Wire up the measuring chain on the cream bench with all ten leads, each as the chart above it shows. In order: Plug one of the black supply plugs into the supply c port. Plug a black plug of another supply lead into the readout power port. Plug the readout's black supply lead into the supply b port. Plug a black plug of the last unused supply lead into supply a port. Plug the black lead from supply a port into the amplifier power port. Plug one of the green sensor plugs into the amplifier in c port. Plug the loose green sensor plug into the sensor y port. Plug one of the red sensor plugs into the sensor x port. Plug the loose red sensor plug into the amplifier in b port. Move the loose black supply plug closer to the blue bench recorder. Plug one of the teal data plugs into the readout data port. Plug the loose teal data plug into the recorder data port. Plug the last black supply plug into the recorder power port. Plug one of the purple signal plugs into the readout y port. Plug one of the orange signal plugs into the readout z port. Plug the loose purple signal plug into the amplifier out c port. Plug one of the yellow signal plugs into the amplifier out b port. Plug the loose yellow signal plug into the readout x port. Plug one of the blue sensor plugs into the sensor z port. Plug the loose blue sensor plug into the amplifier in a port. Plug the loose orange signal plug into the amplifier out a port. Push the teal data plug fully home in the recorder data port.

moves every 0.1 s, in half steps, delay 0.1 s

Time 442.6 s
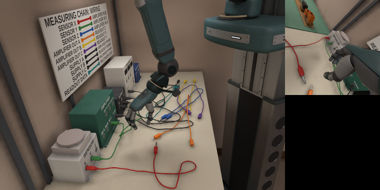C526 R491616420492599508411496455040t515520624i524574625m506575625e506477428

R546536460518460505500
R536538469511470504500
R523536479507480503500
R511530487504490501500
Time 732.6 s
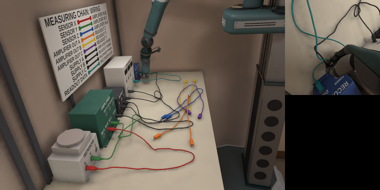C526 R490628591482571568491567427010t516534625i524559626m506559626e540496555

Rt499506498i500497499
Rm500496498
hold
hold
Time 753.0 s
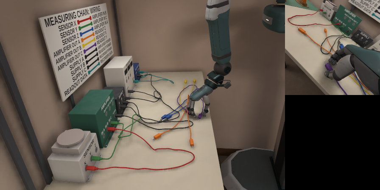C526 R554637467501598479400500497029t515525624i524569625m507569625e576498480

R503502501
Rt500506500i500494500m500495500
Rt500512500i500488500m500489500
Ri500489500m500489500
Rt501509498i499495499m499496499
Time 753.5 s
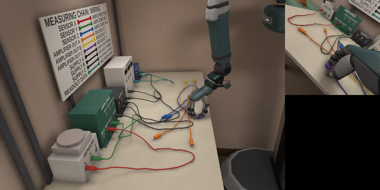C526 R554637467500598479400500497014t515532624i524562626m507562625e576499480

Rt503520491i498492496m499494496
Rt505532484i497486493m499488493
Rt503523489i498488494m499490495
Rt502520492i498486495
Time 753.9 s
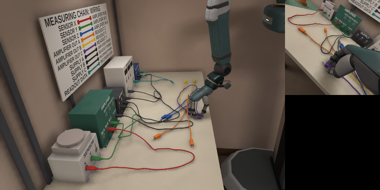C526 R554637467501598479400500497008t515538623i524561625m507560624e576499480

Rm499489496
Ri497487496
hold
R500498500
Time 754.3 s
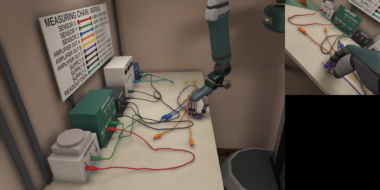C526 R554637467500598479400500498008t515536623i524560625m506560624e576499480

R500484500
R497468499
R495456497
R492450496
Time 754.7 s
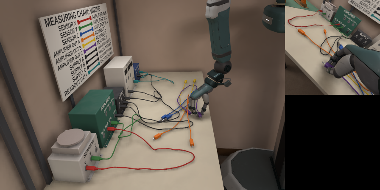C526 R554633467501598479400500498008t515536623i523560625m506560624e576493480

R488452495
R488460495
R495476497
R497492499500500500500
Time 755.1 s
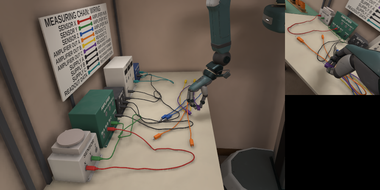C526 R552623466500598479400500498008t515536623i523560625m506560624e578484480

hold
hold
B501500500
B510500500
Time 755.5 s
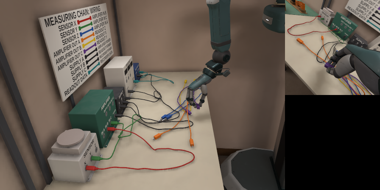C526 R552623466501598479400500497008t515536623i523560625m506560624e578484480

B525500499
B538500498
B543500498
B538500498
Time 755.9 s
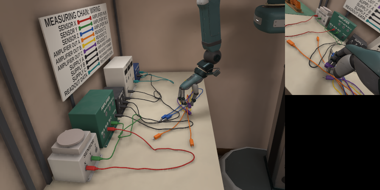C526 R538623471501598479400500498008t515536623i523560625m506560624e564484485

B525500498
hold
R504496499
hold
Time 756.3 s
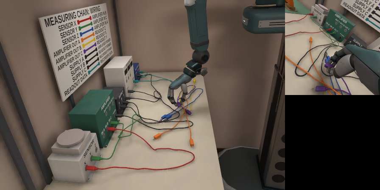C526 R532623473500598479400500498008t515536623i523560625m506560624e558484487

hold
hold
hold
hold
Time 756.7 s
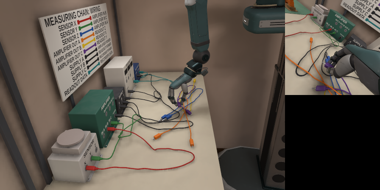C526 R532623473500598479400500498008t515536623i523560625m506560624e558484487

R491482518496512495500
R478464536491526490500
R467448555487538485500
R461436567484546484500
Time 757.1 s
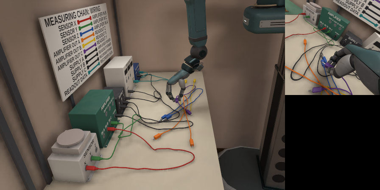C526 R528616479503596473401507515008t515536623i523560625m506560624e559476494

R457434575482552483500t502523490m499489494
R456442579482554483500t503526488i498486494m499487493
R455456582482554483500t504529486i498484493m499486492
R455472582482554483500t504531485i497483493m499485492
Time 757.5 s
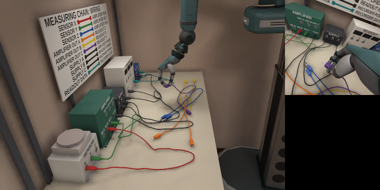C526 R518603495501591458417524550008t514536623i524559625m506559624e562464506

R453488582482554483500
R453496584482554485500
R454500586482554485500
R455502588482556485500
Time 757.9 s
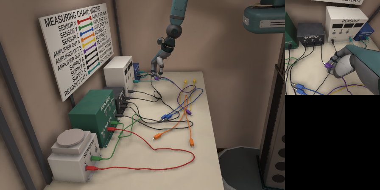C526 R507601512492585447448542575008t514537623i522560625m504559624e562464517

R455504588485556486500
R454504586485554486500
R453504584485554486500
R455506582488552487500
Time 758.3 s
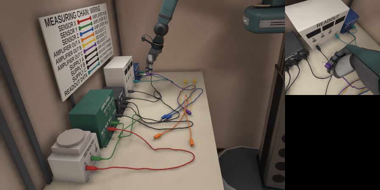C526 R496602529478580444488555583008t513537623i522560625m504559624e561470526

R455514569491544490500
R456522554493532492500
R459530536496518495500
R461536521497508499500
